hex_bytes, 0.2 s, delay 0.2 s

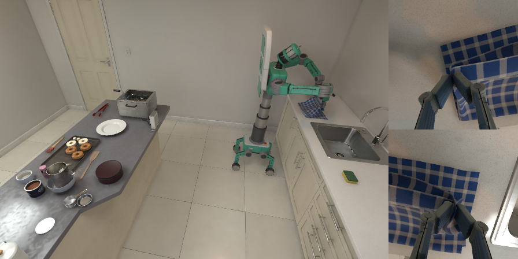R 1342 993 1820, 16 99 -3, -19 0 -98, 5. L 1385 994 2051, 17 99 -3, -19 0 -98, 4. Base. Camera 1107, 1 58 81, 100 -1 0

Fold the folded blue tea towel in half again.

7E680374380788C800FFF7E98087457FB892800F2D800800800
